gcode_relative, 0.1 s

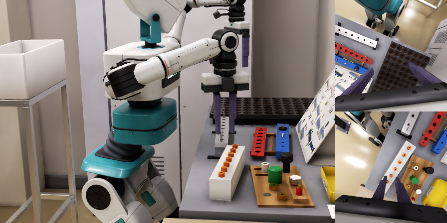R 418 -332 174, 0 1 -100, 89 45 0, 30. L 316 332 262, 0 0 -100, -66 75 0, 128. Base. Camera 739 -1769 615, -32 91 -25, 95 32 -3

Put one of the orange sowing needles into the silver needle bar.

T1 G91 G1 X3.3 Y-22.8 Z-1.4 A-0.1 B0.1 C-3.8 S29.5
